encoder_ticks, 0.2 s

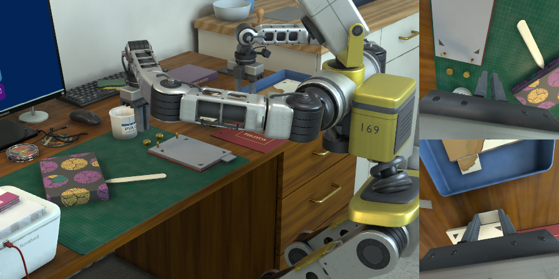R joints 88 56 -86 97 -91 93 -40, 464 -287 44, 0 -1 -100, -99 15 0, 39. L joints 97 28 -89 72 94 -96 -145, 540 161 97, 0 0 -100, 15 99 0, 10. Torso joints 229. Base. Camera -524 1561 843, 47 -78 -41, -86 -52 -1
3054,2685,1068,3148,1015,3105,1588,39,3149,2368,1034,2864,3122,957,403,10,229,0,0,2048

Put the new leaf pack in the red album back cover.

3053,2687,1071,3155,1017,3102,1601,29,3149,2368,1034,2865,3122,957,403,10,229,0,0,2048
